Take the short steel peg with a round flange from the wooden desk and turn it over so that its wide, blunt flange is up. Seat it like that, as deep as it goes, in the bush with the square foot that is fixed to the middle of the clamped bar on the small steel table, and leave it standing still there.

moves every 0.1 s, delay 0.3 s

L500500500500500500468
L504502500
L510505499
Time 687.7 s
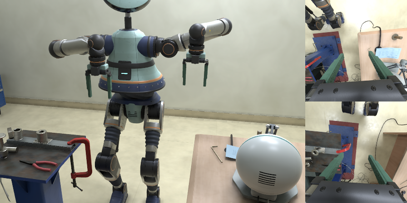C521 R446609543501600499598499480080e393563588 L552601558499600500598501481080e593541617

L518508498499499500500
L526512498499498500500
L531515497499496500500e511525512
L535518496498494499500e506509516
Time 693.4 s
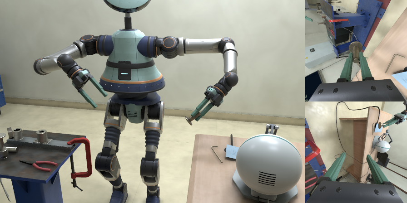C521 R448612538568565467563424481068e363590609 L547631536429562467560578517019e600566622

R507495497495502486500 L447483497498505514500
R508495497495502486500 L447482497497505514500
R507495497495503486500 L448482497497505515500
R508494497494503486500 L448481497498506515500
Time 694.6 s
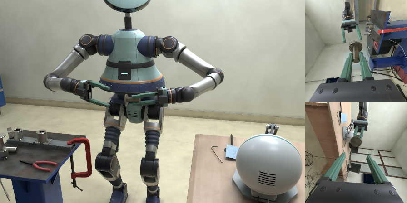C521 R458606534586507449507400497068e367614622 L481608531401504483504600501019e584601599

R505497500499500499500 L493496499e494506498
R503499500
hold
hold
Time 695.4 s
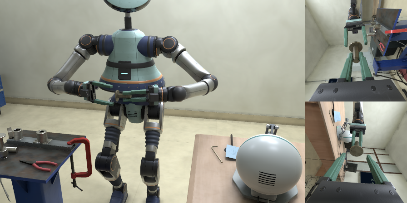C521 R461604533586500448500400500068e372619622 L473604530401500485500600500019e576609596

R513500497
R508500498 L500499500
R504500499
hold
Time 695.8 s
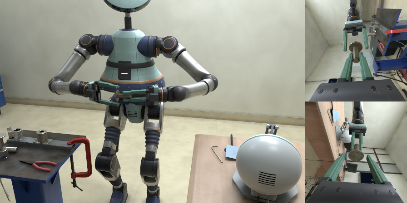C521 R468604532585500448500400500068e375618619 L473604530401500485500600500019e576609596

hold
R500500501500500500460
R500500500500500500460
R500500500500500500460
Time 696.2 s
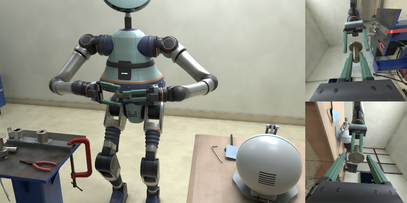C521 R470604531585500448500400500068e376618617 L473604530401500485500600500019e576608596

R500500500500500499460
R500500500500500500460
R500500500500500500490
R500501500500500500490
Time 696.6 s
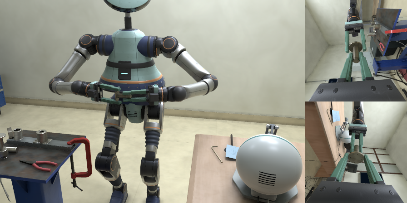C521 R470604531585500448500400500048e376618617 L473604530401500485500600500019e576608596

R500500500500500500490
hold
hold
hold
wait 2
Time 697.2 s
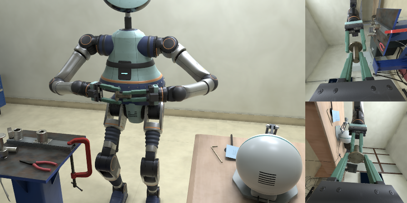C521 R470604531585500448500400500048e376618617 L474604530401500485500600500019e577608596

L500500500501500500529
hold
hold
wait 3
R496499501 L504500501
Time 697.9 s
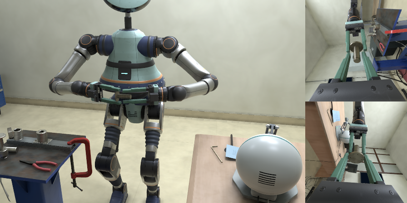C521 R470604531585500448500400500048e376618617 L473604530401500485500600500041e577608596

R489499503 L512500502
R480500505 L523500504
R471501505500500501500 L533499506499500501500e512503519
R463502505501501505500 L537499506e510507522
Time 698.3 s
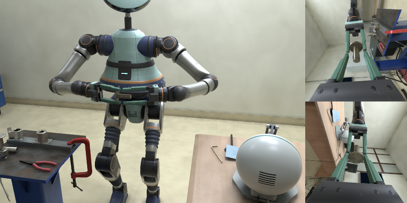C521 R470604531585500448500400500048e376618618 L474604530401500485500600501048e577608596

R457504505503501511500 L536500506e509504520
R455505505505502515500 L531500505e507502516
R455506504505502516500 L524500503e504503512
R456507503505502517500 L515500502
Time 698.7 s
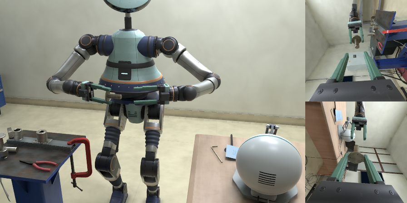C521 R457605533585503447504400499048e369617624 L487604533401500484500600500048e582609604

R458507502505502517500 L506500501
R456508502505502517500
R456509502505502517500
R458509502505502517500
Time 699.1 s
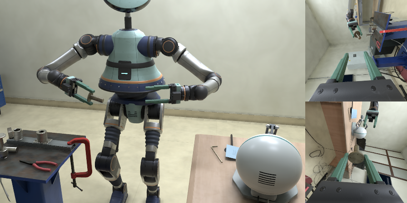C521 R438607535580527446527404492048e356604628 L498604534401500484500600500048e584609609

R458510501505502517500
R459510501505502517500
R461510501505502517500e495483499
R462511501505502518500
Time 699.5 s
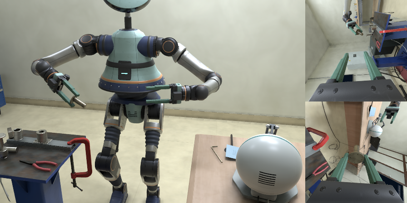C521 R419611536568550447550415484048e350595632 L498604534401500484500600500048e584609609

R464512500505502517500
R465513500505502517500
R468514501505502517500
R471515501505502517500
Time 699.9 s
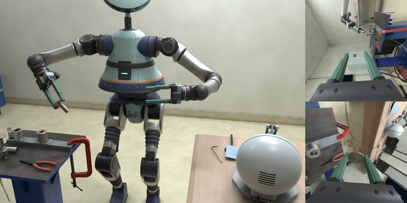C521 R401615537551570450570432476048e347588632 L498604534401500484500600500048e584609609

R472516501505502517500
R476516501504502516500
R479517501504501514500
R485516501503501510500
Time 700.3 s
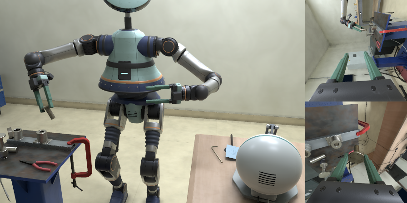C521 R389621537532583454582451470048e348585630 L498604534401500484500600500048e584609609

R490516501
R494512501500500502500
R496507501
R499503500500500500500
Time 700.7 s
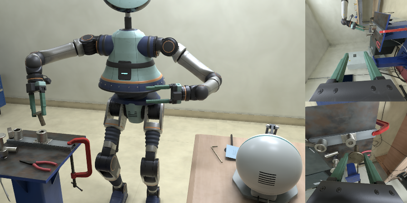C521 R378629537511591459590474465048e349585628 L498604534401500484500600500048e584609609

hold
R501499500
hold
hold
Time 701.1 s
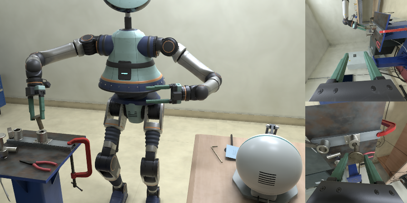C521 R376633537509591460591476465048e348586628 L498604534401500484500600500048e584609609

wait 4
R500500501
R500502501501500500500
R499504501
R499505500
R499505500
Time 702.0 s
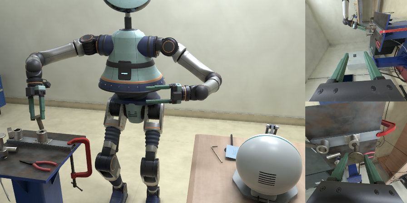C521 R376633537509591460591476465048e348586628 L498604534401500484500600500048e584609609

R499505500500500499500
R499505500
R498503501500500500500
R497502502
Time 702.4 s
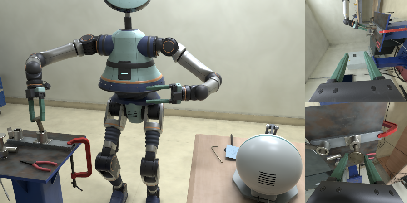C521 R376636538509591461591476465048e349587628 L498604534401500484500600500048e584609609

R497502502
R497502501
R499500500501500503500
R501500500503500506500
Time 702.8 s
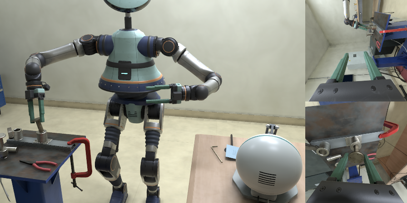C521 R375637538509591461590476465048e348587629 L498604534401500484500600500048e584609609

R502500499503500508500
R502501499503500508500
R503501499503500508500
R503502499503500507500
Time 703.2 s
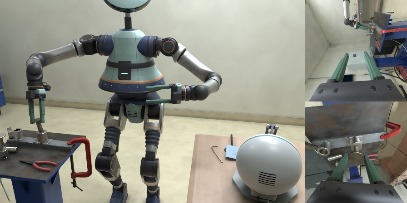C521 R375637538505593463592481465048e349587627 L498604534401500484500600500048e584609609

R503502499503500506500
R503502499502500506500
R503503499502500506500
R502503499
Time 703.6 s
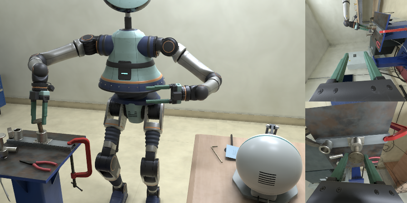C521 R377638537494594467593493464048e352587622 L498604534401500484500600500048e584609609

R501504500
R501505500
R501505500
R501505500
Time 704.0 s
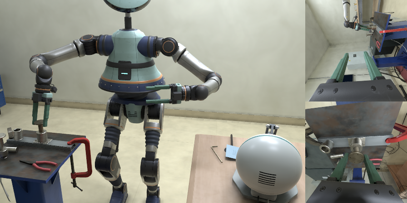C521 R377640537488594469593500464048e354587619 L498604534401500484500600500048e584609609

R501505500
R501505500
R501505500
R501505500
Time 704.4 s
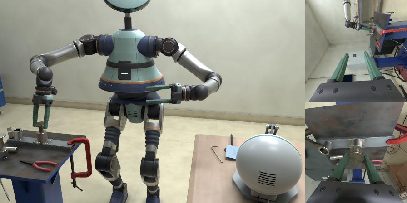C521 R378643537488594469593500464048e354588619 L498604534401500484500600500048e584609609

R501505500
R501505500
R501505500
R501504500
